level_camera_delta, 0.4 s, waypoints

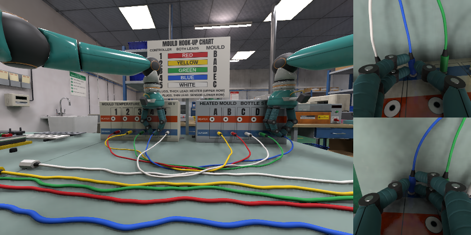R 371 73 421, 0 100 4, -100 0 -3, 6, tips 0 -12 145, 12 12 146, -12 11 146. L -90 73 460, 1 99 10, -97 -1 24, 6, tips 0 12 145, 12 -12 146, -12 -10 147. Base. Camera 124, 0 5 100, 100 0 0

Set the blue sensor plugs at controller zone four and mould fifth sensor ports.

R500501500500500500497t500502499i500498499m500499500 L499503501500500500496t500498500i500503499m500502500 B500500500
